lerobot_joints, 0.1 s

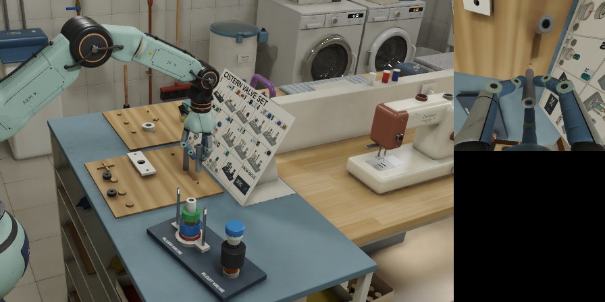R joints -9 41 72 -1 61 22, 597 91 111, 0 0 -100, 97 -22 0, 14, tips 0 -15 147, 13 8 146, -14 8 146. Torso joints 300. Base. Camera 73 -1218 902, 37 79 -48, 92 -39 6
{"j1.pos": -8.7, "j2.pos": 41.1, "j3.pos": 71.7, "j4.pos": -1.2, "j5.pos": 61.3, "j6.pos": 22.1, "grip.pos": 10, "thumb_x.pos": 0.0, "thumb_y.pos": -14.6, "thumb_z.pos": 146.7, "index_x.pos": 12.9, "index_y.pos": 8.0, "index_z.pos": 146.1, "middle_x.pos": -13.6, "middle_y.pos": 8.4, "middle_z.pos": 146.5, "t1.pos": 300.4, "forward.pos": 0.0, "left.pos": 0.0, "turn_left.pos": 0.0}

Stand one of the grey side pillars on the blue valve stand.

{"j1.pos": -7.0, "j2.pos": 38.2, "j3.pos": 72.5, "j4.pos": -1.0, "j5.pos": 63.4, "j6.pos": 20.3, "grip.pos": 0, "thumb_x.pos": 0.0, "thumb_y.pos": -8.5, "thumb_z.pos": 144.4, "index_x.pos": 5.1, "index_y.pos": 3.9, "index_z.pos": 142.1, "middle_x.pos": -5.2, "middle_y.pos": 2.6, "middle_z.pos": 142.2, "t1.pos": 300.4, "forward.pos": 0.0, "left.pos": 0.2, "turn_left.pos": 0.0}
